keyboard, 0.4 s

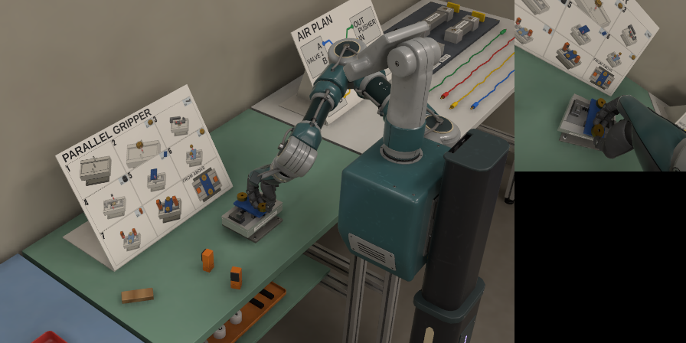R 9 1087 1363, 0 100 0, -61 0 79, 15, tips 9 31 124, 24 60 124, 6 63 125, -10 40 58, -21 41 52. Base. Camera 1162, 0 59 81, 100 0 0

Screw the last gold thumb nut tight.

> f1 e3 x15 thumb 2 3 -3 index 0 -1 -1 middle 0 -1 -1 ring -1 2 -2
